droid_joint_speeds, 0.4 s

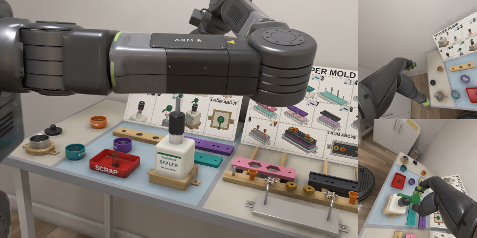R joints 84 95 -69 107 119 -75 -43, 350 -417 273, 0 0 -100, 58 82 -1, 23, tips 15 26 124, 24 64 125, 7 65 125, -10 42 56, -22 42 51. L joints 103 -8 -50 68 46 -116 56, 498 -81 471, 0 0 -100, -100 0 0, 96, tips 15 12 123, 21 -106 124, 4 -106 125, -13 -107 122, -28 -104 102. Torso joints 314. Camera -523 -413 516, 93 0 -36, 2 -100 5

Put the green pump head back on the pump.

[-0.03, -0.04, -0.02, 0.01, -0.03, 0.06, 0.02, 0.92, 0.003, 0.002, 0.000, 0.000, 0.000, 0.000, 0.000, 0.000, 0.000, 0.001, 0.002, -0.002, 0.000, 0.000, 0.000, 0.00, 0.00, 0.00, 0.00, 0.00, 0.00, 0.00, 0.00, 0.000, 0.000, 0.000, 0.000, 0.000, 0.000, 0.000, 0.000, 0.000, 0.000, 0.000, 0.000, 0.000, 0.000, 0.000, 0.000]
